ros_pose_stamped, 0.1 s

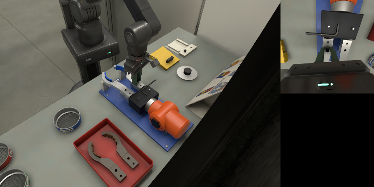R 531 30 99, 0 0 -100, 41 -91 0, 20. Base. Camera 1059 -278 723, -55 34 -76, 51 86 2
pose: {position: {x: 0.5307, y: 0.0301, z: 0.0989}, orientation: {x: 0.978, y: 0.208, z: -0.001, w: 0.002}}
gripper: {position: 0.0201}
base: {forward: 0.0000, left: 0.0000, turn_left: 0.000}

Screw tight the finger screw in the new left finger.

pose: {position: {x: 0.5307, y: 0.0303, z: 0.0990}, orientation: {x: 0.960, y: 0.280, z: -0.002, w: 0.002}}
gripper: {position: 0.0271}
